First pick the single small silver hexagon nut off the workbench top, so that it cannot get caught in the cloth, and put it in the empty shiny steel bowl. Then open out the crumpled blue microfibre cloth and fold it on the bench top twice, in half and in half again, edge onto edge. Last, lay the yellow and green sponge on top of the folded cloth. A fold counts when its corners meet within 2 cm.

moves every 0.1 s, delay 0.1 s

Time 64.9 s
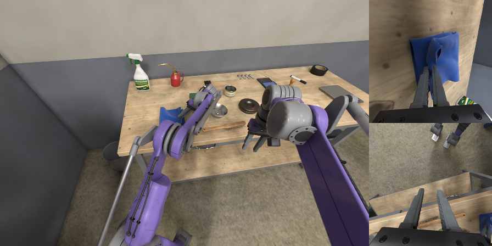C548 R562621328500600500403500522030e541557225 L491657408435576502425435489006e490586314

L502496501
L504494503
L504499503
L502505502
hold
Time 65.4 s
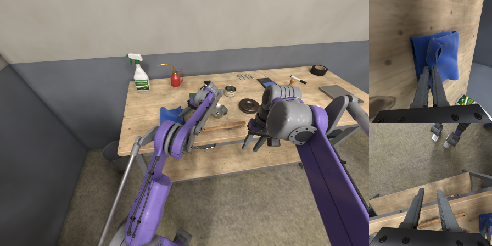C548 R562621328500600500403500522030e541557225 L492657409435576502424436489006e490587315

hold
hold
hold
L500500500500500500531
hold
hold
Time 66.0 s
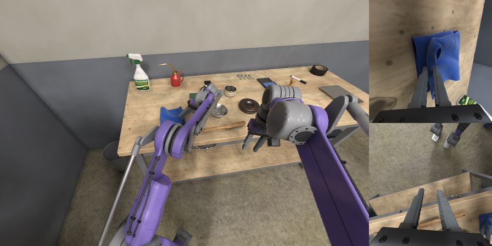C548 R562621327500600500403500522030e541557225 L492657409435576503424436489025e491587315

hold
hold
hold
L503497500
L508490501
L512480500500500495500
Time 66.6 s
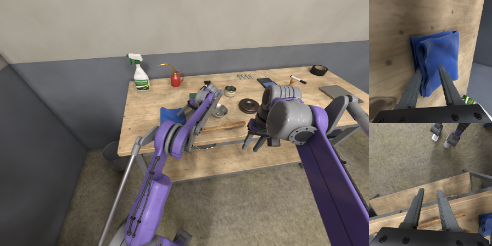C548 R562621327500600500403500522030e542557225 L493656409435576503424436489037e491587315

L512471497500500487500
L506469493500499479500
L499473490499499472500
L495477489499500470500
L494478490499500470500
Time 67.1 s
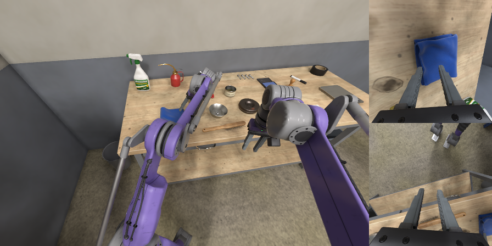C548 R562621328500600500403500522030e541557225 L497642406465594501407465488037e481575307

L496481491500500474500
L497486493500499481500
L498491496500499489500
hold
hold
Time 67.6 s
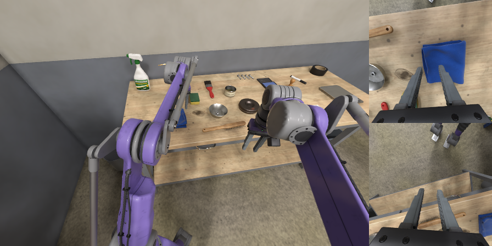C548 R562621328500600500403500522030e542557225 L495634402500600501401500488037e474568300

hold
hold
L504502509502501500540
L509504521506501500540
L515505535510501501540
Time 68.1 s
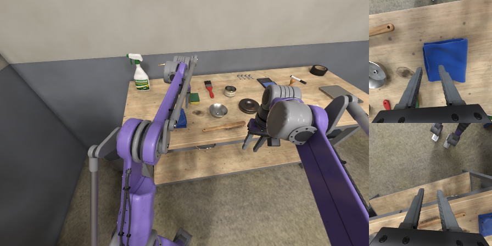C548 R562621328500600500403500522030e542557225 L497635407500600505401500489038e475570302

L519506546513501501540
L522505553515501501527
L523502557517501501500
L525501559519502501500
L524502558519502501500
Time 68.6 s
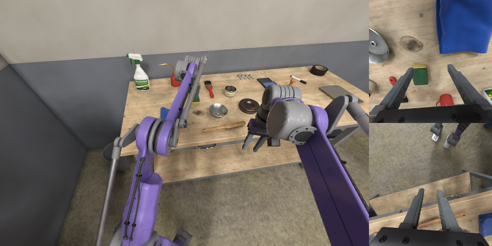C548 R562621327500600500403500522030e541557225 L508637435498595532400501491080e481583315

L521509551516501501500
L517516542513501501500
L511520527
L505519512
L501511504
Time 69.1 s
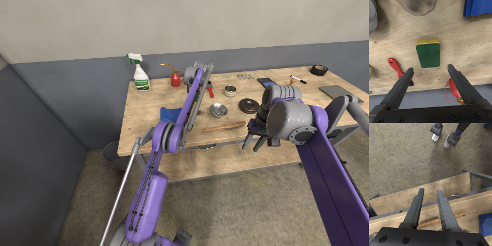C548 R562621327500600500403500522030e541557225 L516645453497587548400501493080e485598325

L501504500
hold
L500500500
L499501501
L499509501499500500500
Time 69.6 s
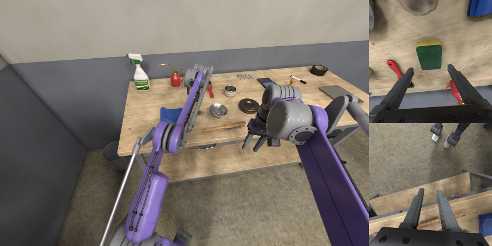C548 R562621328500600500403500522030e541557225 L516646454497587549400501493080e485598325

L500518502498500501500
L500524504498500501500
L500526505
L500524504499500500500
L500519503
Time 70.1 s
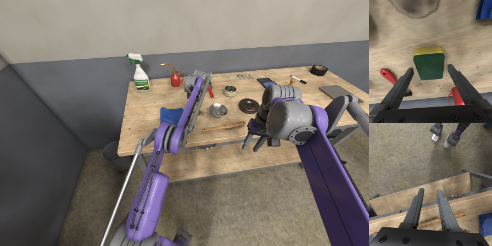C548 R562621327500600500403500522030e541557225 L516658456497589546400500493080e486603328

L500511502
hold
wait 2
L500499500500500500460
hold
L500500500
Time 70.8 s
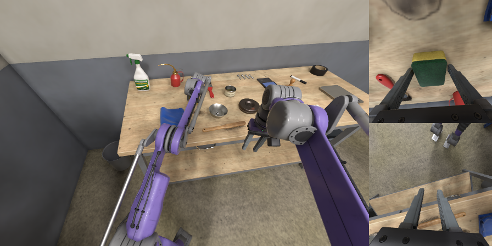C548 R562621327500600500403500522030e541557225 L516660456497589546400500493080e486604328

hold
hold
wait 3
L500501500500500500497
hold
hold
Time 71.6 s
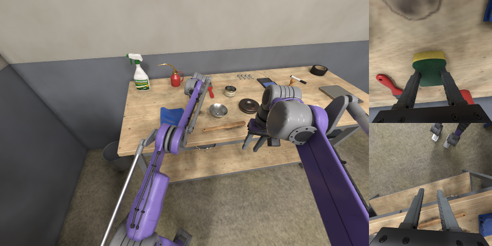C548 R562621328500600500403500522030e541557225 L516660456497589546400500493041e486604328

hold
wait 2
L500492500501500500500
L500481500502500500500
L499468498504500500500
L496461494504500501500
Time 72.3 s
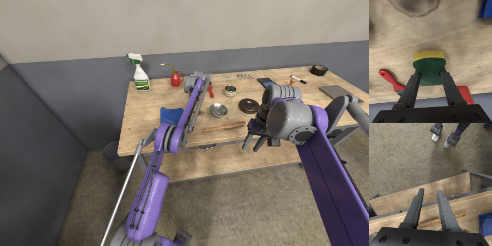C548 R562621327500600500403500522030e541557225 L516653456497587549400500493041e486600326

L486465481
L477476469500499500500
L471487461498499499500
L469496458497499499500
L467500458497499500500
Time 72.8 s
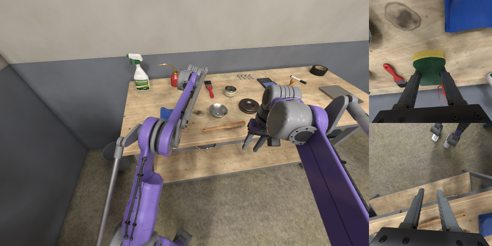C548 R562621328500600500403500522030e541557226 L505641442496587549400500492041e481580313

L468500457497499500500
L468500457
L469501458498499500500
L471502462
L475505466499499501500
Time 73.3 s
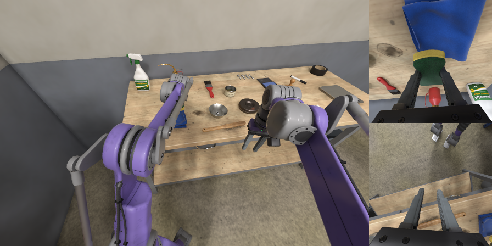C548 R562621328500600500403500522030e542557226 L487642417496588546400500490041e472561288

L483509476
L490511487
L495508495
hold
hold
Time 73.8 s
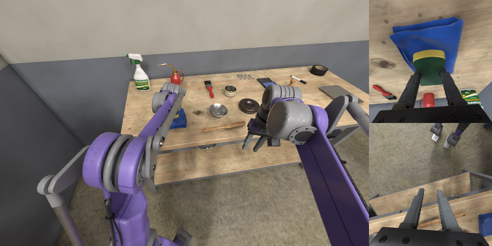C548 R562621327500600500403500522030e541557225 L481646409495589546401500490041e470559282

hold
L501506500
L501513501
L500516501
L500517500
L500515500
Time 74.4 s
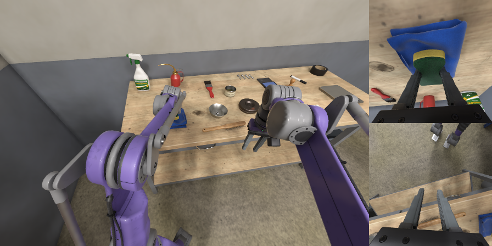C548 R562621327500600500403500522030e541557225 L481651409495589546401500490041e471560285

L500513500
L500508500
hold
hold
L500500500500500500539
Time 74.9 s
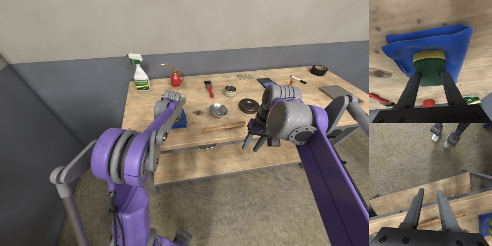C548 R562621328500600500403500522030e541557225 L481655409495589546401500490041e471561287

hold
hold
hold
hold
hold
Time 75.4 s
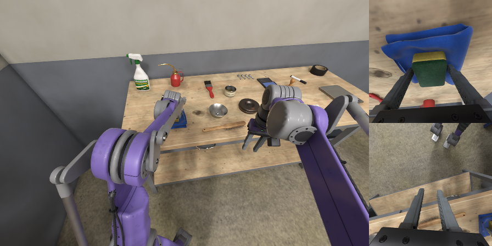C548 R562621328500600500403500522030e541557225 L481655409495589546401500490080e471561286

L500499499
L500491496
L501480492
L502469486499500500500
L502461479498500500500
L503458473496500499500
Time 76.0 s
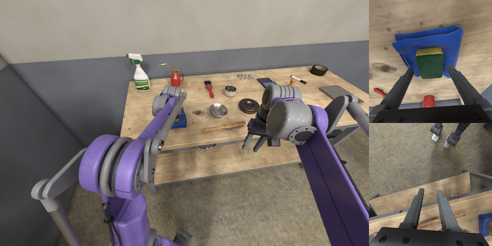C548 R562621327500600500403500522030e541557225 L482643403495589545401499490080e470557277

L504459468493500499500
L504461467491500499500
L503465468491500499500
L503474475493500499500
L502482482495500499500
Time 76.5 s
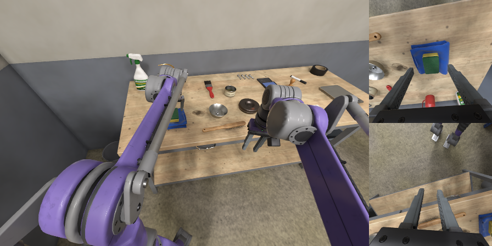C548 R562621328500600500403500522030e541557225 L483624388496595532401500490080e468555266

L501491491
hold
hold
hold
hold
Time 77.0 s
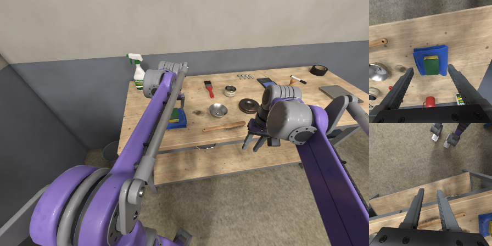C548 R562621327500600500403500522030e541557225 L484621384497596529401500490080e467555264

L500500500
hold
hold
hold
hold
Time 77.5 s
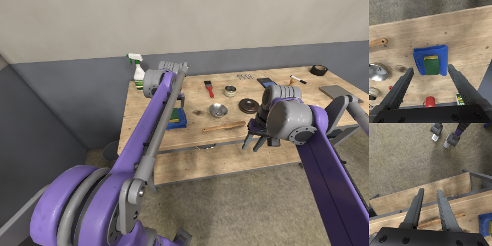C548 R562621328500600500403500522030e541557225 L484621384497596529401500490080e467555264

done
